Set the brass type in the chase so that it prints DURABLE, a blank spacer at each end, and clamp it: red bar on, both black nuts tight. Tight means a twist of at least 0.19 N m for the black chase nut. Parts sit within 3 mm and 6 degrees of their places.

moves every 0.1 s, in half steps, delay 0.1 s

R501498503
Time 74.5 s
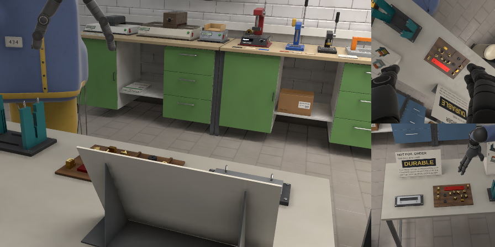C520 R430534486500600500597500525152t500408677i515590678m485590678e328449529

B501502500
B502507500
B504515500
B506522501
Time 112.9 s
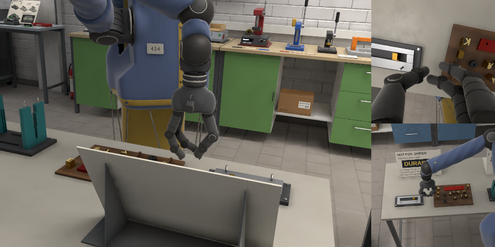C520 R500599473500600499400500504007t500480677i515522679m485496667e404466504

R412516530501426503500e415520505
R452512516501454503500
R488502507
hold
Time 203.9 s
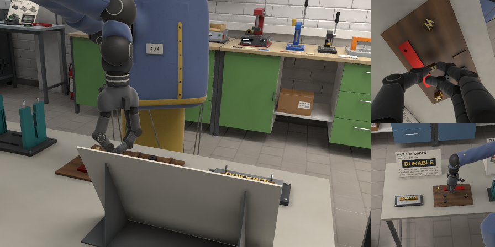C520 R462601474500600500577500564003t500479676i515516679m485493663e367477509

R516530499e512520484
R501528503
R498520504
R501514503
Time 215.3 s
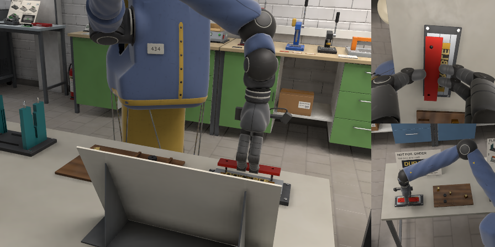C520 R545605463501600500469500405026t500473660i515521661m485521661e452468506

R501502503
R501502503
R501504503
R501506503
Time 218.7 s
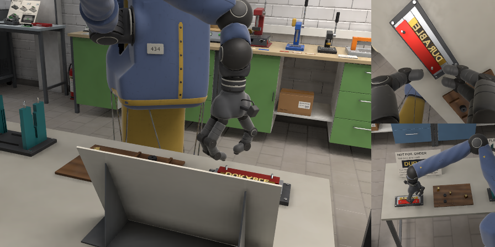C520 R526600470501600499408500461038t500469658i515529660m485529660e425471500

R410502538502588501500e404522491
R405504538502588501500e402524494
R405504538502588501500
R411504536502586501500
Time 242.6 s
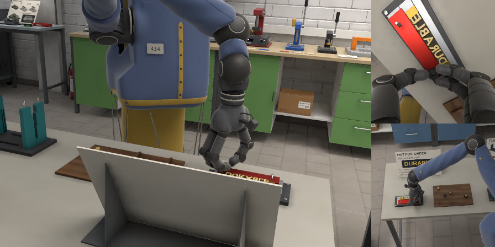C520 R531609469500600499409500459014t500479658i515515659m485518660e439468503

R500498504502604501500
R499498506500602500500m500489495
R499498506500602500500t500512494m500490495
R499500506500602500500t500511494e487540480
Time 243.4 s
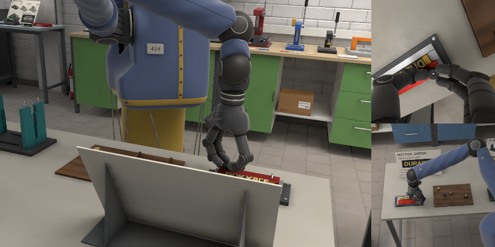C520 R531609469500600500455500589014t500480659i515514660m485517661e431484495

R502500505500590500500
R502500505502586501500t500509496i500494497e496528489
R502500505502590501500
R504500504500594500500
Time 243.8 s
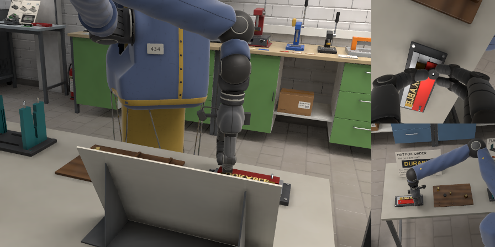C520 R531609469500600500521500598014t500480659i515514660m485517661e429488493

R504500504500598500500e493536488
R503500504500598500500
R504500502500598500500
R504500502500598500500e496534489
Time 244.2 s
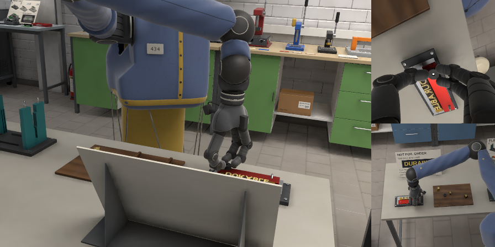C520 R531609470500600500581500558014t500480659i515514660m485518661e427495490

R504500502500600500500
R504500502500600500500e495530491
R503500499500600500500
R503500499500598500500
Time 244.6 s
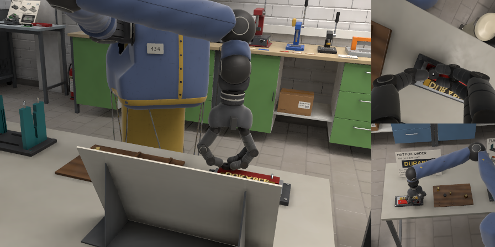C520 R531609470500600500599500488014t500480659i515514660m485518661e426501489

R501500498501598498500e495530493
R501500498501598498500e497516496
R501500498500594500500e504494502
R500500500500586500500e504494502
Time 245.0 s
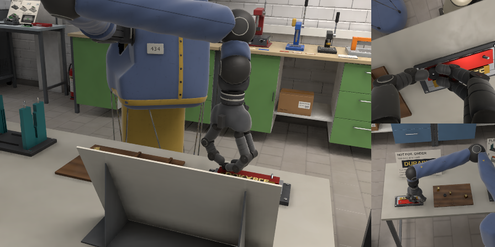C520 R531609470500600500566500425014t500480659i515514660m485517661e426503488

R500498500500558500500
R498498499500524500500
hold
hold
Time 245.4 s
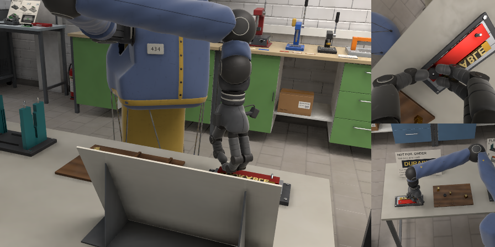C520 R531609470500600500544500410014t500480659i515514660m485517661e426504488

R498498499500498500500t500505497i500496498m500495497e502494501
R498498499500496500500t500501500i500499500m500499500e503484504
Rt500499500i500501500m500501500e506480505
R500498500498490499500t500497500i500503500m500503500
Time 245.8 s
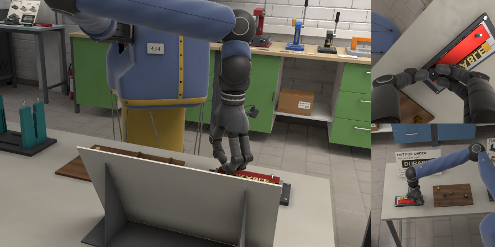C520 R531609470500600501545500411015t500479659i515515660m485518661e426500489

R500498500498456499500t500496500i500504500m500505500e506480505
R499500502500420500500t500494500i500509500m500507500
R501498503499404502500t500495500i500510500e509472509
R503496504499402502500t500499500i500507500
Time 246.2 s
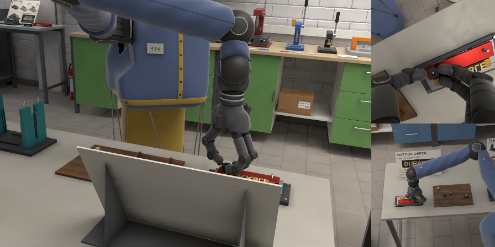C520 R531609469500600500582500443028t500473659i515523660m485524661e427495491

R503494504500400500500i500502500m500501499e511472510
R503496504500402500500m500500499
R501498503500404500500e513472511
R501498503500408500500
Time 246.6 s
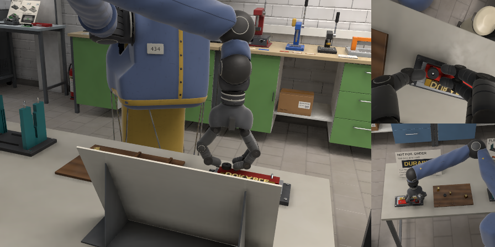C520 R531609470500600501599500514029t500474659i515525660m485525660e430488493

R503498504500414500500
R501498503498412499500
R501496503498408499500
R501496503500404500500
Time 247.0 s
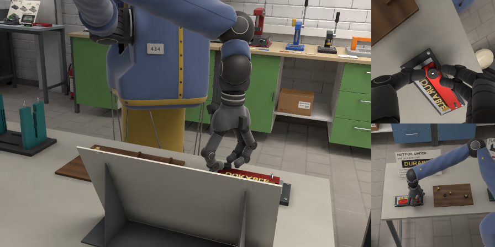C520 R531609470500600500568500573029t500474659i515525660m485525660e431482495

R501496503499402502500
R501498503497402501500
R503498504500402500500e517470515
R501496503500398500500
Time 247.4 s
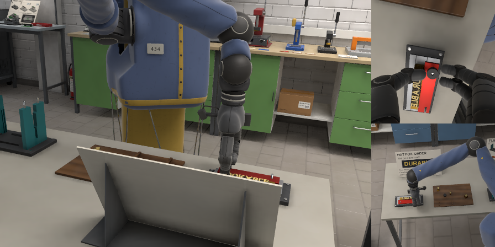C520 R531609470500600500501500600029t500474659i515525660m485525660e435476499

R501496503500396500500
R501496503500398500500e522468520
R501498503498398499500
R501496503498398499500
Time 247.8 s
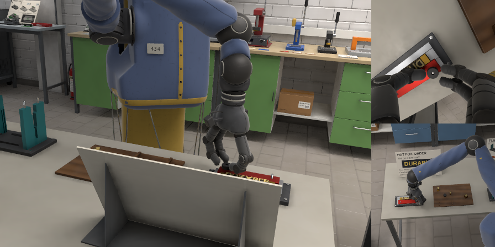C520 R531609470500600500430500571029t500474659i515525660m485525660e439468503

R501498503498398499500e528468525
R502496501500398500500
R501496503500398500500
R501496503498398499500
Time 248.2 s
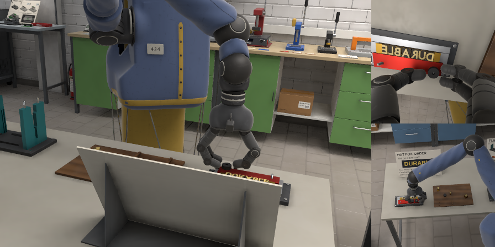C520 R531609470500600500400500502029t500474659i515525660m485525660e445460509

R501498503498398499500e534472526
R501498503500396500500
R502496501500396500500
R502498501498398499500
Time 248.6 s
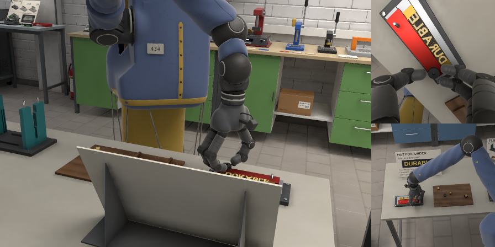C520 R531609470500600500428500430029t500474659i515525660m485525660e452453516

R501496503498402499500e523488516
R501496503500420500500e510500503
R502498501500458500500
hold
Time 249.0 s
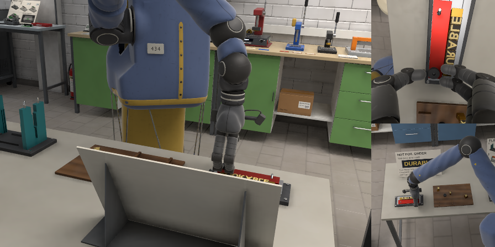C520 R531609470500600500476500403029t500474659i515525660m485525660e455451518

hold
hold
hold
Rt500502500i500497500m500498500e493512488
R501498503500502500500t500511500i500489500m500489500e486518482
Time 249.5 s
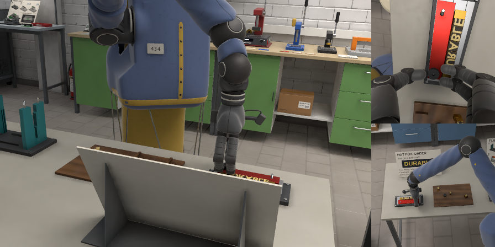C520 R531609470500600500477500403028t500474659i515524660m485525660e455451518

R499498502500504500500t500503499i500498499m500498499e485520481
R501498503500510500500t500501500i500498500m500498500e485520481
R501498503500544500500t500498499i500499500m500499500e464542460
R501498503500582500500t500502498i500496499m500496499e433576431
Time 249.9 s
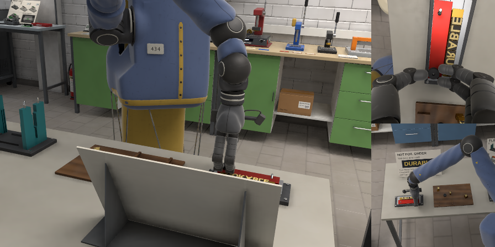C520 R531609470501600500462500408019t500478659i515519660m485520660e449456513

R498500499500600500500
R497500501502604501500t500503499i500496499m500497499
R502498505501604503500t500502500i500498500
R503498504499604502500
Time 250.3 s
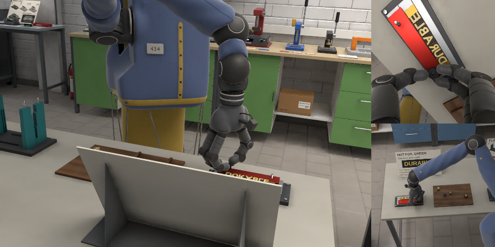C520 R531609470500600500409500460015t500479657i515516659m485516659e438468503

R501498503500604500500t500503499i500497499m500498500
R501500503500602500500t500504499
R501500503502602501500i500496499m500497500
R501500503502600501500t500505498i500496498m500497499e489540481
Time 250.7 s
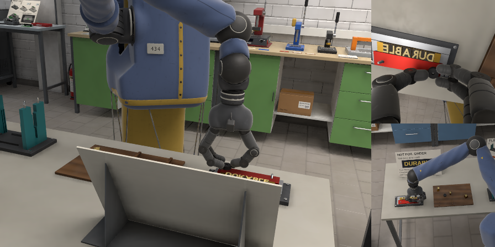C520 R531608470500600500407500536014t500479658i515516660m485516659e434477498

R500500504500600500500t500506498i500495498m500496499
R500500504500598500500m500495498
R500500504500598500500t500507497i500495498e493538483
R501502503502594501500t500508497e502520492
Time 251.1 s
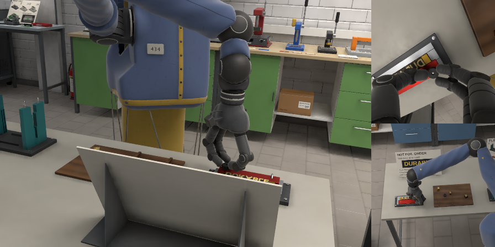C520 R531608470500600500455500589014t500479658i515515660m485515660e430484495

R501502503502590501500i500494497m500495497
R500502504500586500500t500508496m500494497
R500502504500588500500t500509496e493532488
R500502504500594500500i500493496m500493496
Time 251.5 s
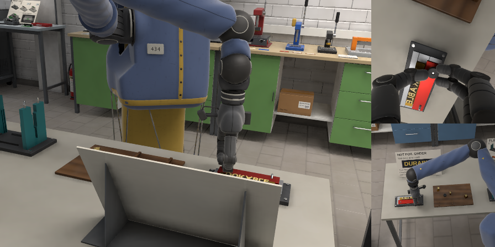C520 R531608470500600500521500598014t500479658i515515660m485515660e429488493

R500502504502596501500t500510495
R501502503502598501500i500492496e495536488
R501502503500600500500
R501502503500598500500t500509496i500492496m500492496
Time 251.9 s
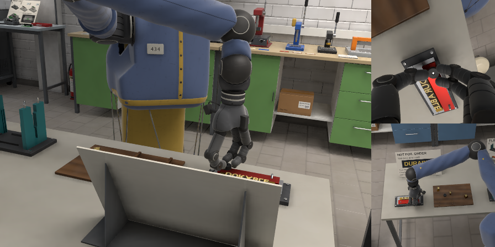C520 R531608470500600500582500557013t500480658i515515660m485516660e428495491

R501502503500598500500e494532490
R501502503500598500500
R501502503500598500500
R501502503500598500500e495534491
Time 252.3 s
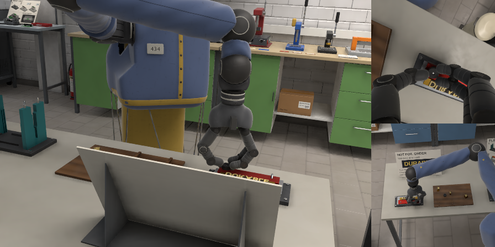C520 R531608470500600500599500488013t500480658i515516660m485516660e426501489

R501502503500598500500
R502502501500596500500e497516496
R502500501500592500500e501490503
R502500501500586500500e502496501
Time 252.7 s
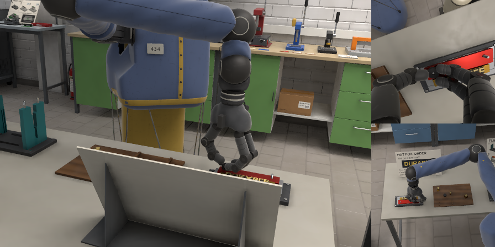C520 R531608470500600500566500425013t500480658i515516660m485516660e426503488

R500500500500558500500
R500500500500522500500
hold
R500500500498500499500
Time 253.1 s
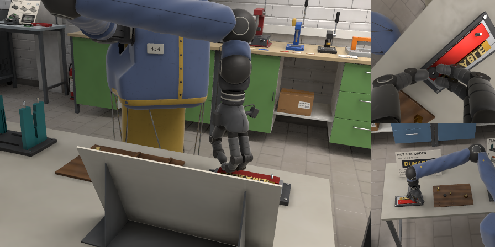C520 R531608470500600501544501410013t500480658i515515660m485516660e426504488

hold
hold
R502500501500498500500t500507497i500494497m500494497e505490503
R502500501500496500500t500503499i500497499m500497499e506480505
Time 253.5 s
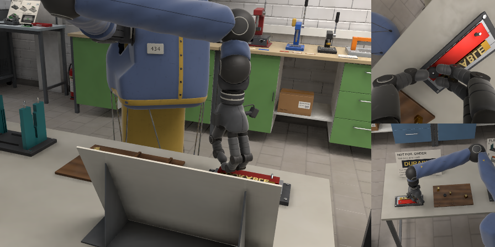C520 R531608470500600500544500410013t500480658i515515660m485516660e426503488

Rt500499500i500501500m500501500e506480505
R502500501500488500500t500498500i500502500m500502500e506480505
R502500501500454500500t500497500i500504500m500504500
R501498503498420499500t500495500i500505500m500505500e510476507
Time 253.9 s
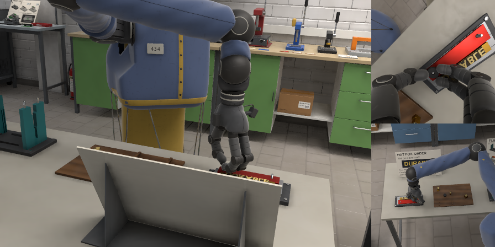C520 R531609469500600501557500418017t500478658i515517660m485518660e427498490

R503496504498404499500t500493501i500507500m500507500
R503496504500402500500t500496500
R503498504499402502500t500499500e511472510
R501496503497402501500t500501500
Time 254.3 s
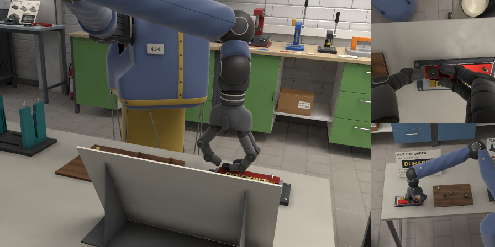C520 R531609470500600501597500477029t500472658i515524660m485524660e428491492

R503496504500402500500e513470511
R501498503500406500500t500501500
R501498503500414500500
R501498503500414500500
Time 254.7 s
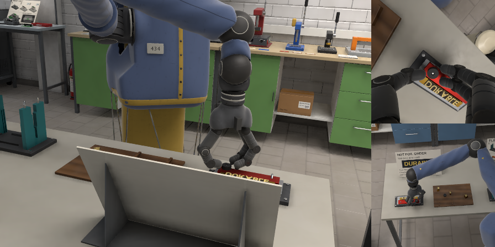C520 R531609470500600501589500545028t500474658i515524660m485524660e430485494

R501496503500408500500
R502498505498404499500
R503496504498402499500
R501496503499402502500
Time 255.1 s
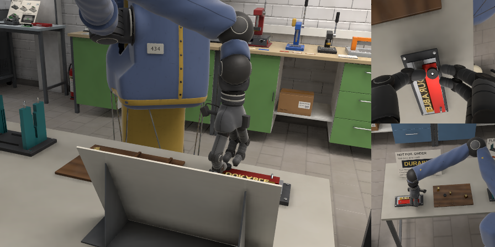C520 R531609470500600500537500593028t500474658i515524660m485524660e432480496

R501498503499400502500e521468517
R501496503498400499500
R501496503498398499500e520468519
R501496503500398500500
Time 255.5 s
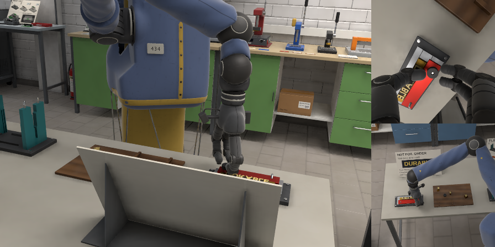C520 R531609470500600500463500593028t500474658i515524660m485524660e437472501

R501498503500396500500e525468521
R500498500498396499500
R501498503498398499500
R501496503500398500500e529470523
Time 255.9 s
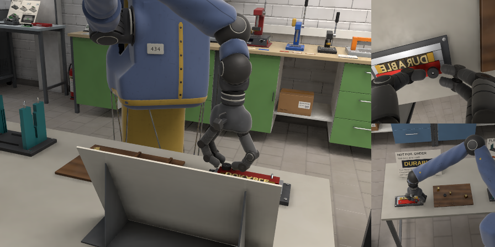C520 R531609470500600500408500540028t500474658i515524660m485524660e441464506

R501496503500398500500
R504496502498398499500
R502496501498398499500e533472528
R501498503500396500500
